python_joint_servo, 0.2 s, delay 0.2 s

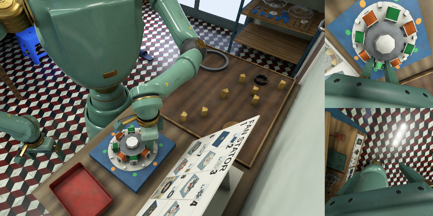R joints 65 68 -123 115 -156 51 -90, 247 -349 664, 0 0 -100, -50 -87 0, 110. L joints 72 7 -72 78 102 -121 -3, 503 2 871, 0 0 -100, -94 34 0, 30. Torso joints 306. Base. Camera 863 -155 1491, -57 33 -75, 48 88 1
right.servo_j([1.139, 1.187, -2.149, 2.001, -2.722, 0.898, -1.563])
right.gripper.move(0.110)
left.servo_j([1.256, 0.120, -1.248, 1.367, 1.785, -2.117, -0.052])
left.gripper.move(0.030)
torso.move(0.306)
base.move(0.000, 0.000, 0.000)

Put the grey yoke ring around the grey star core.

left.servo_j([1.269, 0.123, -1.250, 1.377, 1.807, -2.130, -0.036])
